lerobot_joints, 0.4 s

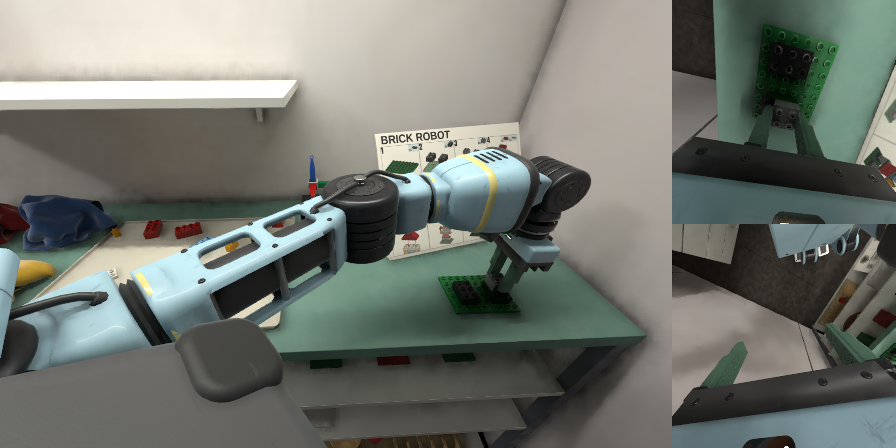R joints 33 119 48 122 -36 108 -126, 270 -310 326, 0 0 -100, 0 100 0, 110. L joints 122 7 -87 39 88 -93 -6, 681 120 45, -1 1 -100, 63 78 0, 31. Torso joints 344. Base. Head 48 34. Camera 194 66 423, 55 62 -56, 75 -66 0
{"right_j1.pos": 33.3, "right_j2.pos": 119.3, "right_j3.pos": 47.9, "right_j4.pos": 122.4, "right_j5.pos": -36.1, "right_j6.pos": 107.7, "right_j7.pos": -125.8, "right_grip.pos": 100, "left_j1.pos": 122.0, "left_j2.pos": 6.5, "left_j3.pos": -86.6, "left_j4.pos": 39.4, "left_j5.pos": 87.6, "left_j6.pos": -93.3, "left_j7.pos": -6.0, "left_grip.pos": 28, "t1.pos": 343.7, "forward.pos": 0.0, "left.pos": 0.0, "turn_left.pos": 0.0, "pan.pos": 48.4, "tilt.pos": 34.0}

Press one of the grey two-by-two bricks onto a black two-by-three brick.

{"right_j1.pos": 33.3, "right_j2.pos": 119.3, "right_j3.pos": 47.9, "right_j4.pos": 122.4, "right_j5.pos": -36.1, "right_j6.pos": 107.7, "right_j7.pos": -125.8, "right_grip.pos": 100, "left_j1.pos": 122.0, "left_j2.pos": 6.5, "left_j3.pos": -86.6, "left_j4.pos": 39.4, "left_j5.pos": 87.6, "left_j6.pos": -93.3, "left_j7.pos": -6.0, "left_grip.pos": 41, "t1.pos": 343.8, "forward.pos": 0.1, "left.pos": -0.1, "turn_left.pos": 0.0, "pan.pos": 48.4, "tilt.pos": 34.0}
